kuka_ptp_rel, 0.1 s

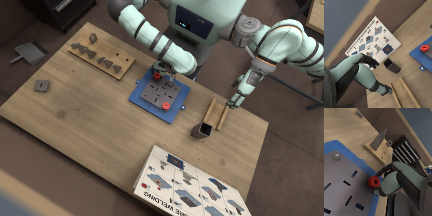R joints 121 26 -89 96 -127 145 -49, 428 -20 61, 0 0 -100, -12 -99 0, 15, tips 9 21 104, 16 61 106, 6 37 59. L joints 102 98 -46 128 130 -114 102, 449 276 242, 0 0 -100, -99 -13 0, 68, tips 13 1 104, 17 -79 105, 3 -80 105. Torso joints 141. Base. Camera 771 111 690, -32 -5 -95, -49 87 12

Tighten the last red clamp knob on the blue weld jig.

R: GRIP(0.9)
R: SET_thumb({thumb_x -0.8, thumb_y -6.2, thumb_z 1.5})
R: SET_index({index_x -1.5, index_y 6.0, index_z 1.4})
L: PTP_REL {A1 0.02, A2 -0.05, A3 -0.02, A4 -0.01, A5 0.00, A6 -0.04, A7 0.04}
L: GRIP(67.8)
